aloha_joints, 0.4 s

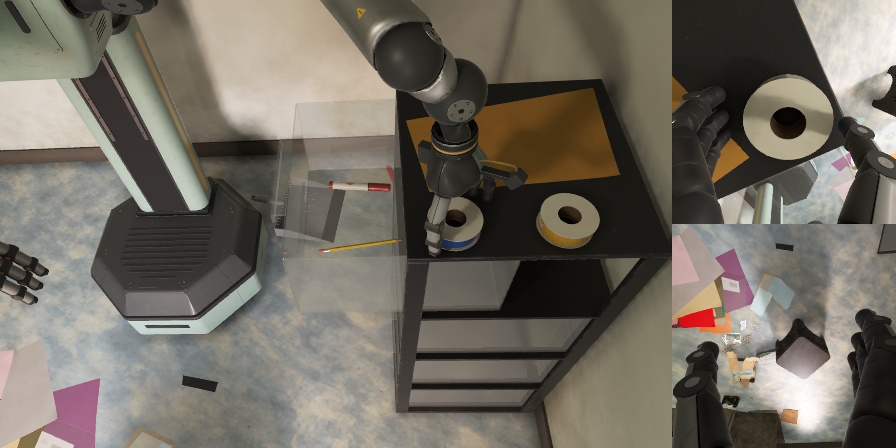R joints 121 -8 -116 71 -71 39 78, 554 78 938, 0 0 -100, 0 100 0, 126, tips 0 -75 145, 23 74 147, 0 74 147, -23 74 147. L joints -31 123 -8 61 -57 39 -131, 436 770 909, 7 11 -99, 83 -56 -1, 109, tips 0 64 145, 23 -62 147, 0 -62 147, -23 -62 147. Torso joints 608. Camera 897 646 1560, -57 -7 -82, -2 100 -8
[-0.549, 2.141, -0.140, 1.060, -0.998, 0.678, -2.280, 0.86, 0.000, 0.064, 0.145, 0.023, -0.062, 0.147, 0.000, -0.062, 0.147, -0.023, -0.062, 0.147, 2.106, -0.144, -2.028, 1.232, -1.241, 0.673, 1.365, 1.00, 0.000, -0.075, 0.145, 0.023, 0.074, 0.147, 0.000, 0.074, 0.147, -0.023, 0.074, 0.147, 0.608]

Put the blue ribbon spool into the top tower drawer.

[-0.560, 2.134, -0.135, 1.063, -0.988, 0.670, -2.273, 0.86, 0.000, 0.064, 0.145, 0.023, -0.063, 0.146, 0.000, -0.063, 0.146, -0.023, -0.063, 0.146, 2.106, -0.144, -2.028, 1.232, -1.241, 0.673, 1.365, 1.00, 0.000, -0.075, 0.145, 0.023, 0.074, 0.147, 0.000, 0.074, 0.147, -0.023, 0.074, 0.147, 0.608]
